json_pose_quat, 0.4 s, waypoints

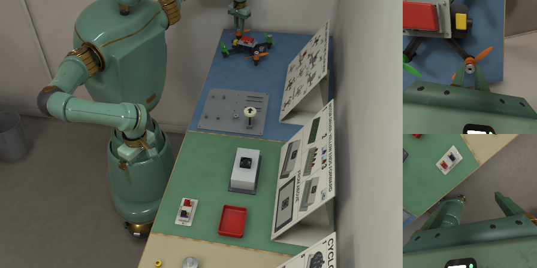R 539 -434 1067, 0 0 -100, 0 -100 0, 110. L 179 658 929, 0 0 -100, -100 1 0, 21. Base. Camera 1234 -983 2006, -46 56 -68, 80 60 -4
{"right": {"position": [0.539, -0.434, 1.067], "rotation": [0.000, -1.000, 0.000, 0.000], "gripper": 0.110}, "left": {"position": [0.179, 0.658, 0.929], "rotation": [0.001, -0.702, 0.712, 0.001], "gripper": 0.021}, "base": [0.000, 0.000, 0.000]}

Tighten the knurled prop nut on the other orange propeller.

{"right": {"position": [0.539, -0.435, 1.066]}, "left": {"position": [0.178, 0.657, 0.929], "rotation": [0.001, -0.355, 0.935, 0.002], "gripper": 0.015}}
